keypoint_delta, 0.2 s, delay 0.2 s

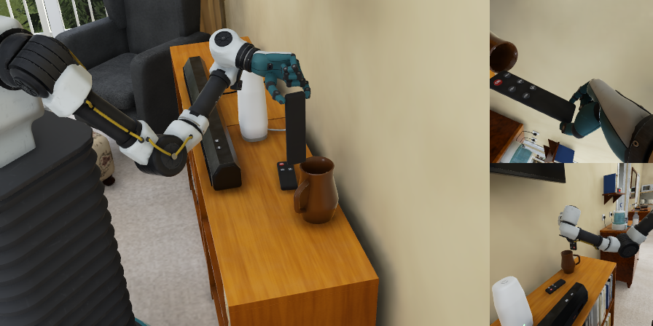R 72 632 1242, 29 28 -91, 95 0 31, 30, tips 15 13 124, 15 72 126, 6 45 65, -10 42 58, -21 41 53. Camera 983, -4 54 84, 100 7 0

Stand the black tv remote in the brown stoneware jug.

R548504529492494501466494485t500507499i501492499m500500500r500500500l501499500
